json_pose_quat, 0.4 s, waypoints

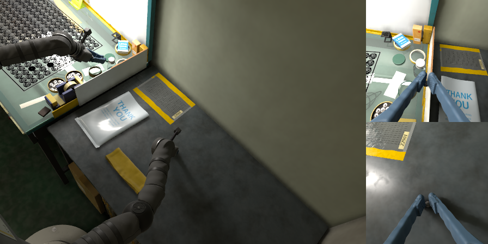R 784 -93 19, 48 18 -86, 34 -94 0, 10. L 787 409 223, 67 -7 -74, -9 -100 2, 3. Camera 245 -434 1272, 47 27 -84, 68 -72 15
{"right": {"position": [0.784, -0.093, 0.019], "rotation": [0.047, -0.950, -0.168, -0.259], "gripper": 0.010}, "left": {"position": [0.787, 0.409, 0.223], "rotation": [0.024, 0.933, -0.037, 0.358], "gripper": 0.003}}

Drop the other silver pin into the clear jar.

{"right": {"position": [0.784, -0.093, 0.017], "gripper": 0.024}, "left": {"position": [0.780, 0.462, 0.171], "rotation": [-0.002, 0.953, 0.021, 0.302], "gripper": 0.000}}
